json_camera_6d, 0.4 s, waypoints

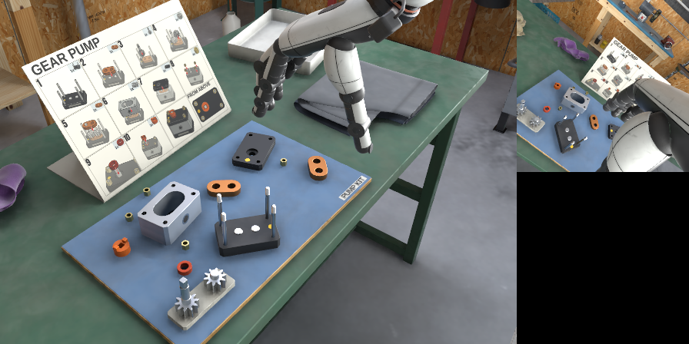R 73 -71 701, 1 77 64, -82 -37 44, 136, tips 21 -15 175, 30 148 177, 6 149 178, -18 150 173, -40 147 146. Base. Camera 708, 0 -77 -64
{"arm": {"position": [0.073, -0.071, 0.701], "rotation": [-0.576, 0.528, -0.624, -0.817, -0.368, 0.444], "gripper": 0.136, "thumb": [0.021, -0.015, 0.175], "index": [0.030, 0.148, 0.177], "middle": [0.006, 0.149, 0.178], "ring": [-0.018, 0.150, 0.173], "little": [-0.040, 0.147, 0.146]}, "base": [0.000, 0.000, 0.000]}

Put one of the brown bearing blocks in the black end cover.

{"arm": {"position": [0.077, -0.072, 0.702], "rotation": [-0.576, 0.527, -0.625, -0.817, -0.368, 0.443], "gripper": 0.136, "thumb": [0.021, -0.015, 0.175], "index": [0.030, 0.148, 0.177], "middle": [0.006, 0.149, 0.178], "ring": [-0.018, 0.150, 0.173], "little": [-0.040, 0.147, 0.146]}, "base": [0.005, 0.010, 0.000]}
